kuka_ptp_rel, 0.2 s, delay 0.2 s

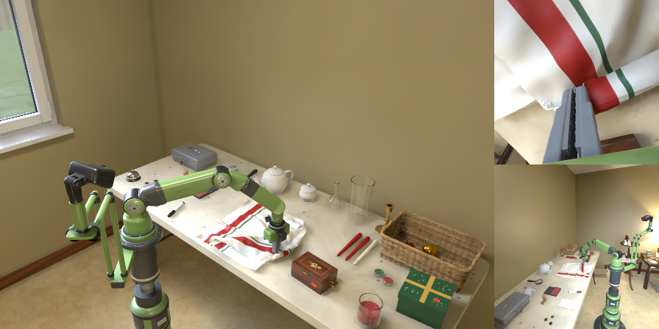R joints -8 72 59 -15 57 -134, 539 78 22, 0 0 -100, 80 60 0, 3. Camera 363 -1301 1153, 3 89 -45, 100 -4 0

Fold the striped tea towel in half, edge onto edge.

PTP_REL {A1 -0.81, A2 -0.82, A3 -1.19, A4 -0.85, A5 2.38, A6 2.37}
GRIP(0.0)
